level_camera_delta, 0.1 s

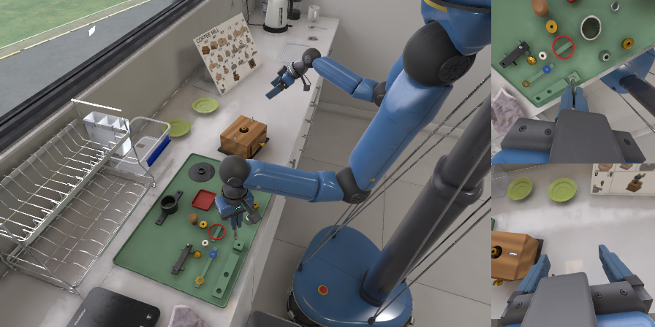R 124 735 1181, -63 75 18, 27 0 96, 94. L -24 756 497, 0 100 0, 90 0 43, 7. Base. Camera 1737, 1 71 70, 100 -1 0

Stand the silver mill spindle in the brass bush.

R500500500 L478490517500500500493 B500500500
